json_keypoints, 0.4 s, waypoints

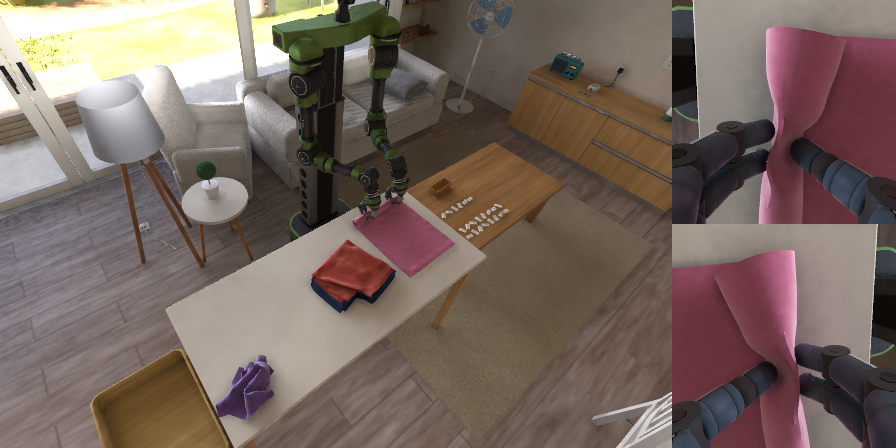R 430 -130 825, -22 1 -98, -98 4 22, 11, tips 0 -13 144, 12 15 146, -12 15 146. L 432 49 824, -22 0 -98, 98 0 -22, 10, tips 0 13 144, 12 -15 146, -12 -15 146. Base. Camera 1259 -1082 2140, -49 45 -75, 63 78 5
{"right": {"points": [456.5, -131.3, 942.3, 445.2, -131.0, 821.9, 415.4, -129.9, 828.6], "thumb": [0.0, -13.0, 143.9], "index": [11.5, 14.6, 146.1], "middle": [-11.5, 14.9, 145.8]}, "left": {"points": [458.7, 48.8, 940.9, 446.9, 48.9, 820.5, 417.2, 48.8, 827.3], "thumb": [0.0, 12.6, 143.8], "index": [11.5, -14.8, 145.6], "middle": [-11.5, -15.1, 145.9]}, "base": [0.0, 0.0, 0.000]}

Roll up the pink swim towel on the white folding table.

{"right": {"points": [503.1, -132.1, 927.5, 447.7, -130.2, 820.6, 430.7, -129.6, 831.2], "thumb": [0.0, -11.0, 143.3], "index": [11.5, 11.6, 145.1], "middle": [-11.5, 13.2, 145.2]}, "left": {"points": [505.3, 49.3, 926.1, 452.5, 48.9, 817.4, 429.7, 48.8, 831.8], "thumb": [0.0, 10.9, 143.6], "index": [11.5, -12.8, 144.9], "middle": [-11.5, -12.7, 145.1]}, "base": [0.1, 0.0, 0.000]}
